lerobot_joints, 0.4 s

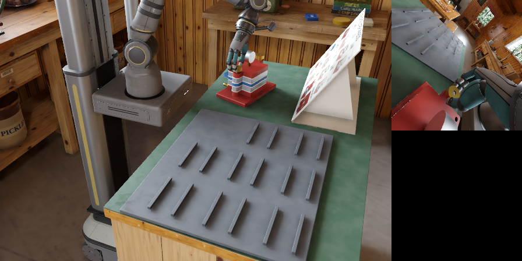R joints -12 12 12 101 -29 93 136, 396 47 123, 0 0 -100, -28 -96 0, 23, tips 12 22 104, 17 58 105, 3 57 105. Torso joints 490. Base. Camera 728 -1112 657, -32 77 -55, 92 38 -1
{"j1.pos": -12.4, "j2.pos": 11.7, "j3.pos": 12.0, "j4.pos": 101.3, "j5.pos": -29.5, "j6.pos": 93.3, "j7.pos": 136.2, "grip.pos": 28, "thumb_x.pos": 11.9, "thumb_y.pos": 22.2, "thumb_z.pos": 104.0, "index_x.pos": 17.3, "index_y.pos": 57.8, "index_z.pos": 105.2, "middle_x.pos": 3.5, "middle_y.pos": 56.9, "middle_z.pos": 104.9, "t1.pos": 489.8, "forward.pos": 0.0, "left.pos": 0.0, "turn_left.pos": 0.0}

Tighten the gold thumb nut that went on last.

{"j1.pos": -12.5, "j2.pos": 12.0, "j3.pos": 11.9, "j4.pos": 101.1, "j5.pos": -29.2, "j6.pos": 93.7, "j7.pos": 137.0, "grip.pos": 10, "thumb_x.pos": 20.8, "thumb_y.pos": 49.4, "thumb_z.pos": 93.0, "index_x.pos": 16.9, "index_y.pos": 39.8, "index_z.pos": 98.8, "middle_x.pos": 4.1, "middle_y.pos": 48.0, "middle_z.pos": 101.4, "t1.pos": 489.8, "forward.pos": 0.1, "left.pos": 0.0, "turn_left.pos": 0.0}
